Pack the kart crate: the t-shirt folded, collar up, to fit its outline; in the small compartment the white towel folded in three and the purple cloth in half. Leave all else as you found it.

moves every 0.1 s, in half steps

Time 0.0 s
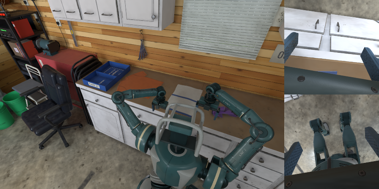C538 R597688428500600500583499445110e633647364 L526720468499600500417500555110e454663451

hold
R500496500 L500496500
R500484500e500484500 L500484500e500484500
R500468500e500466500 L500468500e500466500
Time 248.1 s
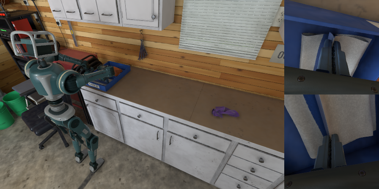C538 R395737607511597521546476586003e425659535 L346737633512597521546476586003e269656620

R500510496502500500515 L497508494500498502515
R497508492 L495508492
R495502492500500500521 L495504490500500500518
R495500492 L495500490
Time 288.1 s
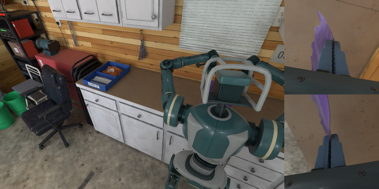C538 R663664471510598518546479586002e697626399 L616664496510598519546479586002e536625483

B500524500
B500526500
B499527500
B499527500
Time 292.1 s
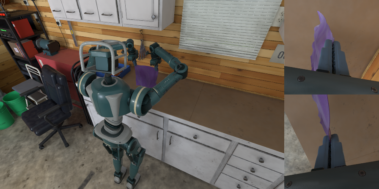C538 R523664542510598518547479586002e556626470 L476664567510598519546479586002e396625554

B499541500
B499541500
B499541500
B500541500
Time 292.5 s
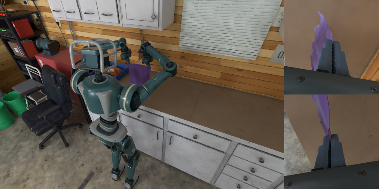C538 R509664549510598518547479586002e540626478 L462664574510598519546479586002e380625562

B500541499
B499540499
B499540500
B499540500
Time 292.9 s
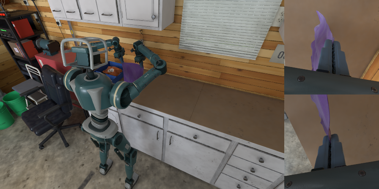C538 R492664558510598518547479586002e525626486 L445664583510598519547479586002e365625570

B500539500
B500539500
B499538500
B499538500
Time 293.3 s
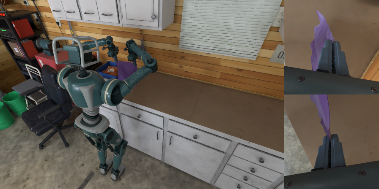C538 R477664566510598518547479586002e510626494 L430664591510598519547479586002e350625578

B499538500
B500537500
B500536500
B500536500
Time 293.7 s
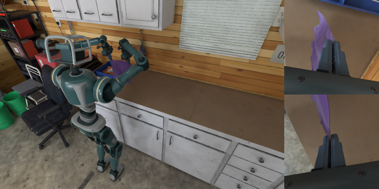C538 R462664573510598518547479586002e495626501 L416664599510598519547479586002e335625586

B499535499
B499535499
B499534500
B500533500
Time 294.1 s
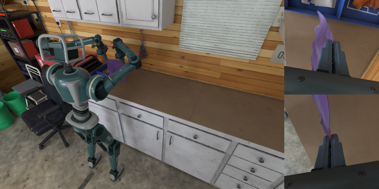C538 R449664580510598518547479586002e482626508 L402664605510598519547479586002e322625592

B500532500
B500532500
B499531500
B499531500
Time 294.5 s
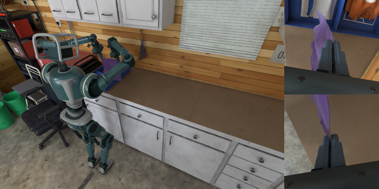C538 R436664587510598518547479586002e469626514 L390664612510598519547479586002e310625599

B499530500
B500529500
B500528500
B500527500
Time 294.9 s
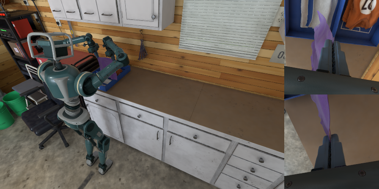C538 R425664592510598518547479586002e458626520 L379664618510598519547479586002e298625605

B499526500
B499525500
B500524500
B500524500
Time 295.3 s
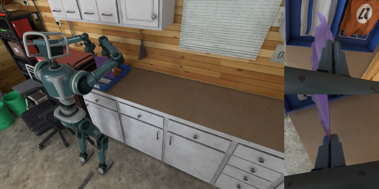C538 R415664597510598518547479586002e448626525 L369664623510598519547479586002e288625610

B500523500
B500522499
B500521499
B499520500
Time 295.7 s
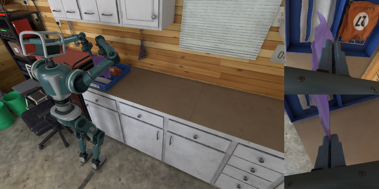C538 R407664602510598518547479586002e440626529 L360664627510598519547479586002e280625614

B499518500
B500517500
B500517500
B500516500
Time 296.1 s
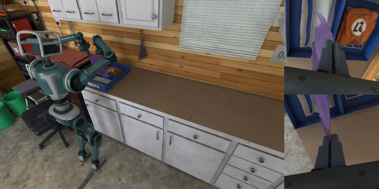C538 R400664605510598518547479586002e433626533 L354664631510598519547479586002e273625618

B500515500
B500514500
B499512500
B499511500
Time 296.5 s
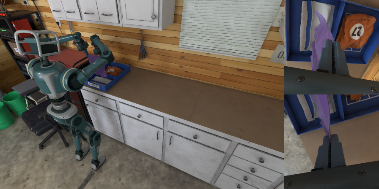C538 R395664608510598518547479586002e427626536 L348664633510598519547479586002e268625620

B500510500
B500509500
B500508500
B500507500
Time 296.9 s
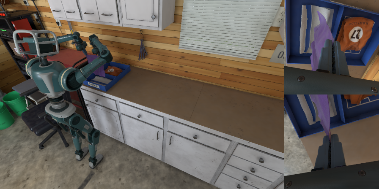C538 R391664610510598518547479586002e424626537 L345664635510598519547479586002e264625622

B500506500
B500505500
B500504500
B500503500
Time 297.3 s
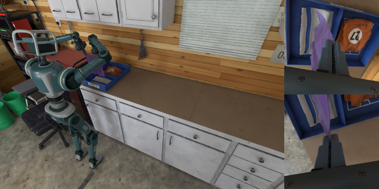C538 R389664611510598518547479586002e422626539 L343664636510598519547479586002e262625623

hold
hold
hold
hold
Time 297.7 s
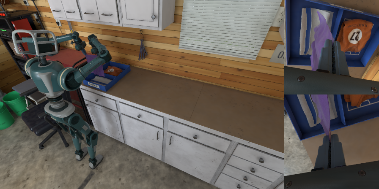C538 R389664611510598518547479586002e422626539 L342664636510598519547479586002e262625624

hold
hold
R513508509 L511508509
R526514517 L524514518
R530518521502498500500 L530518521
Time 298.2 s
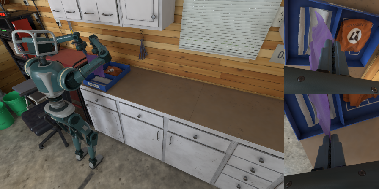C538 R391666613510598518547480586002e422627539 L345666638510598519547479586002e264625624

R530518521 L528518519502498500500
R530518521 L526516519
R528516521502500498500 L526516519
R528516521 L528518521
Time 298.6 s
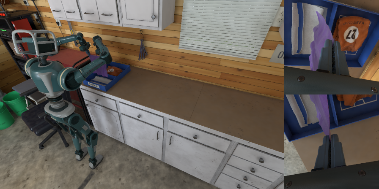C538 R398669617510598519546478586002e422630540 L351669642510598519546478586002e270627624

R528518519 L526518521
R522520518502498500500 L518518518
R512522517 L512522515502500498500
R508522515502500498500 L508522515
